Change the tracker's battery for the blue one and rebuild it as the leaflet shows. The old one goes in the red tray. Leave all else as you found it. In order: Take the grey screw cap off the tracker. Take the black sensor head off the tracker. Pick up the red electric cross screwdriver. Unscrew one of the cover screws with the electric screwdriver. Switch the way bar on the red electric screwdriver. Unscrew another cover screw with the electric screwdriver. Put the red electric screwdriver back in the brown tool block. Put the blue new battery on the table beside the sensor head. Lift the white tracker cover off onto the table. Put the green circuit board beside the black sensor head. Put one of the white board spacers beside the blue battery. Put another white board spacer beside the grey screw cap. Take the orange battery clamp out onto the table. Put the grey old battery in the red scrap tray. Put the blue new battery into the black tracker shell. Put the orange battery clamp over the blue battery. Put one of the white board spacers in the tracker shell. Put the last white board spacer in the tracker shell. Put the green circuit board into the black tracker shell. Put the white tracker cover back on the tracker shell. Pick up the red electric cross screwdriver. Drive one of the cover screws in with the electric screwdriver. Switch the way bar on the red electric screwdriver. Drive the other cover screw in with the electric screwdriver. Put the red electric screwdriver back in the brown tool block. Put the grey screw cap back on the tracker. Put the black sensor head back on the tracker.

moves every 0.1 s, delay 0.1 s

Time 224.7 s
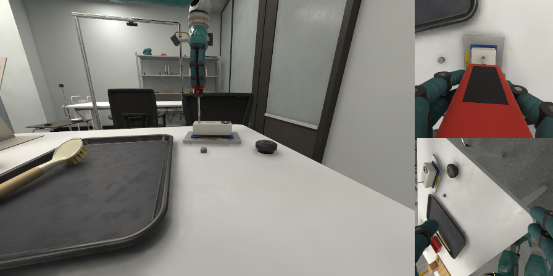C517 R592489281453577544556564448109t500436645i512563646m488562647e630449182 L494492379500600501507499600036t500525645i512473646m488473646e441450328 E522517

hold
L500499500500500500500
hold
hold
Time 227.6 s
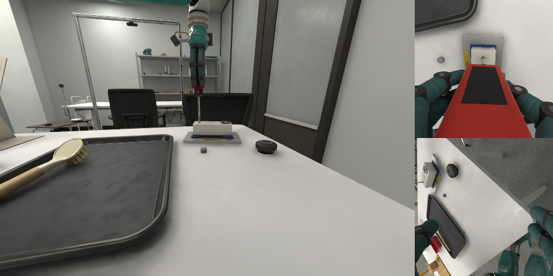C517 R592486284453577544556564448109t500436645i512563646m488562647e630446184 L493489382501600501507499600036t500525645i512473646m488473646e440446330 E522517

hold
L499508501
hold
hold
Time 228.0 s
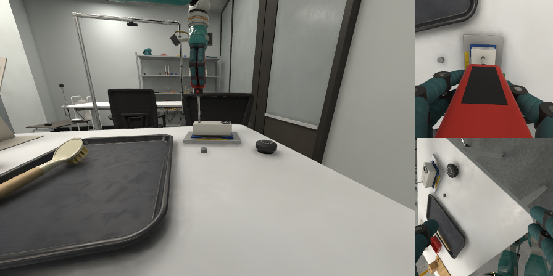C517 R592486284453577544556564448109t500436645i512563646m488562647e630446184 L493489382501600501507499600036t500525645i512473646m488473646e440446330 E522517

hold
hold
hold
hold
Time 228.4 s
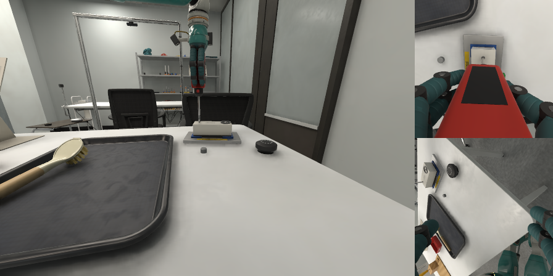C517 R592486284453577544556564448109t500436645i512563646m488562647e630446184 L493489382501600501507499600036t500525645i512473646m488473646e440446330 E522517

hold
hold
hold
hold
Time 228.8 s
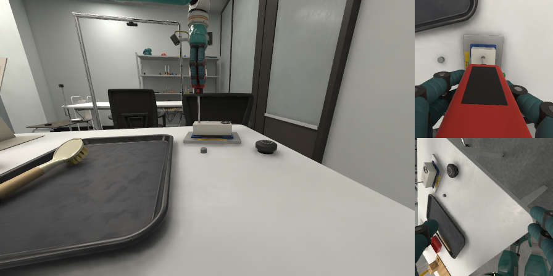C517 R592486284453577544556564448109t500436645i512563646m488562647e630446184 L493488382501600501507499600035t500525645i512473646m488473646e440446330 E522517

hold
hold
hold
hold
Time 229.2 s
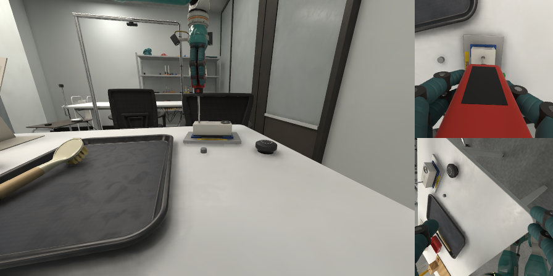C517 R592486284453577544556564448109t500436645i512563646m488562647e630446184 L493488382501600501507499600035t500525645i512473646m488473646e440446330 E522517

hold
hold
hold
hold
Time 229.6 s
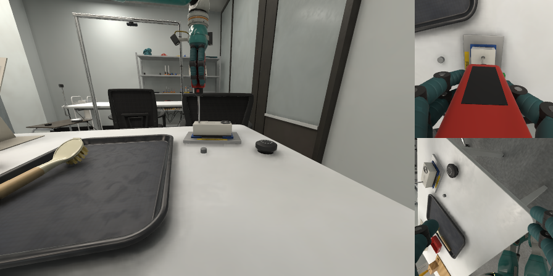C517 R592486284453577544556564448109t500436645i512563646m488562647e630446184 L493488382501600501507499600035t500525645i512473646m488473646e440446330 E522517

hold
hold
hold
hold
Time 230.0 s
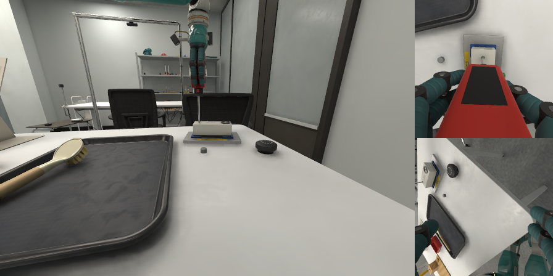C517 R592486284453577544556564448109t500436645i512563646m488562647e630446184 L493488382501600501507499600035t500525645i512473646m488473646e440446330 E522517

hold
hold
hold
hold
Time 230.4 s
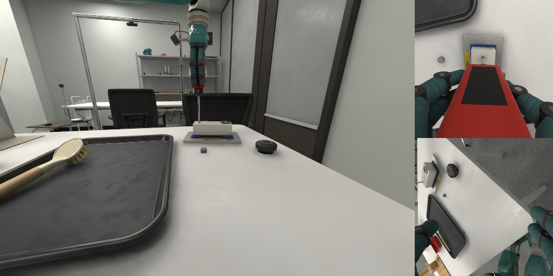C517 R592486284453577544556564448109t500436645i512563646m488562647e630446184 L493488382501600501507499600035t500525645i512473646m488473646e440446330 E522517

hold
hold
hold
hold
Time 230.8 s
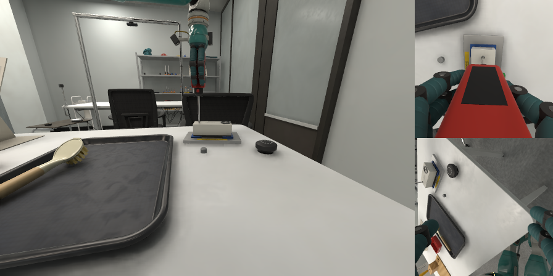C517 R592486284453577544556564448109t500436645i512563646m488562647e630446184 L493488382501600501507499600035t500525645i512473646m488473646e440446330 E522517

hold
hold
hold
hold
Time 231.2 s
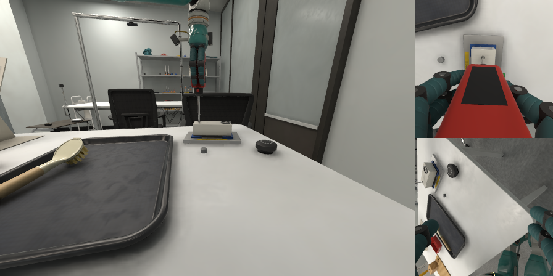C517 R592486284453577544556564448109t500436645i512563646m488562647e630446184 L493488382501600501507499600035t500525645i512473646m488473646e440446330 E522517

hold
hold
hold
hold
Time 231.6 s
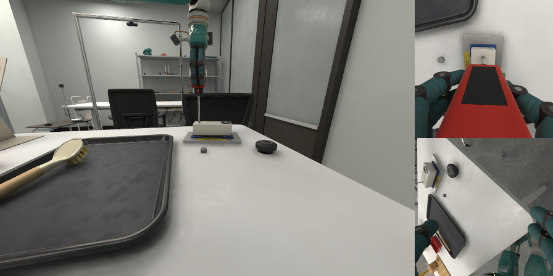C517 R592486284453577544556564448109t500436645i512563646m488562647e630446184 L493488382501600501507499600035t500525645i512473646m488473646e440446330 E522517

hold
hold
hold
hold
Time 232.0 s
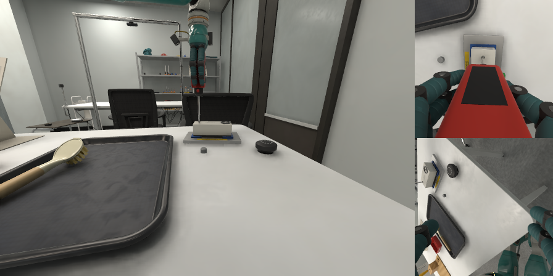C517 R592486284453577544556564448109t500436645i512563646m488562647e630446184 L493488382501600501507499600035t500525645i512473646m488473646e440446330 E522517

hold
hold
hold
hold
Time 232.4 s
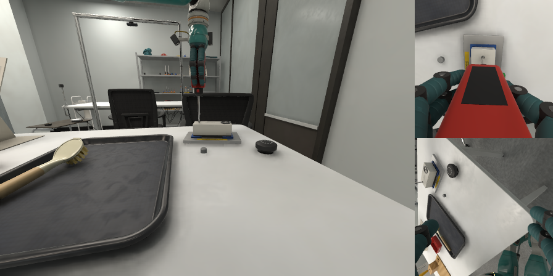C517 R592486284453577544556564448109t500436645i512563646m488562647e630446184 L493488382501600501507499600035t500525645i512473646m488473646e440446330 E522517

hold
hold
hold
hold
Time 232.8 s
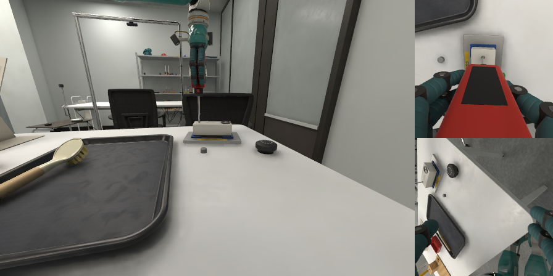C517 R592486284453577544556564448109t500436645i512563646m488562647e630446184 L493488382501600501507499600035t500525645i512473646m488473646e440446330 E522517

hold
L499509500
L499508500
hold
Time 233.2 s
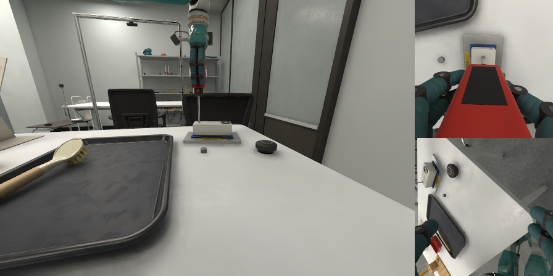C517 R592486284453577544556564448109t500436645i512563646m488562647e630446184 L493488382501600501507499600036t500525645i512473646m488473646e440446330 E522517

hold
hold
hold
hold
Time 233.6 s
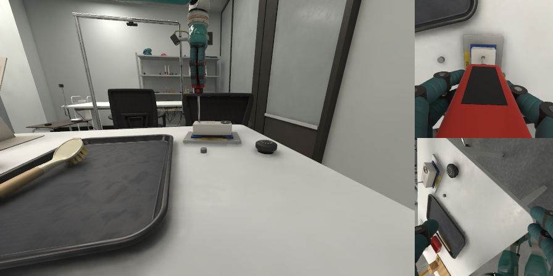C517 R592489281453577544556564448109t500436645i512563646m488562647e630449182 L494492379501600501507499600036t500525645i512473646m488473646e441449328 E522517

L499507501
hold
L499508500
hold
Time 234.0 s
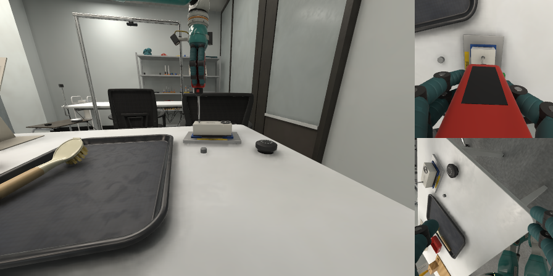C517 R592489281453577544556564448109t500436645i512563646m488562647e630449182 L494492379501600501507499600036t500525645i512473646m488473646e441449328 E522517

hold
hold
hold
hold
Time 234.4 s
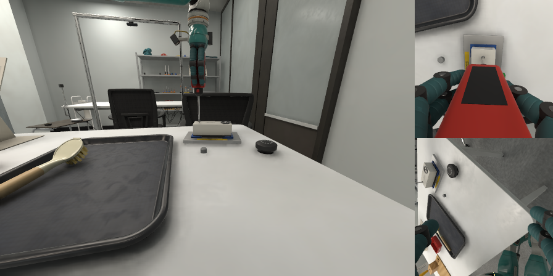C517 R592486284453577544556564448109t500436645i512563646m488562647e630446184 L493488382501600501507499600036t500525645i512473646m488473646e440446330 E522517

hold
hold
hold
hold
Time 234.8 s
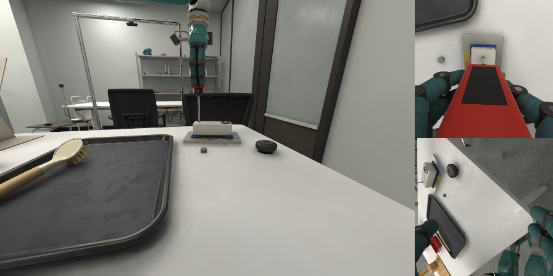C517 R592486284453577544556564448109t500436645i512563646m488562647e630446184 L493488382501600501507499600036t500525645i512473646m488473646e440446330 E522517

hold
hold
hold
hold
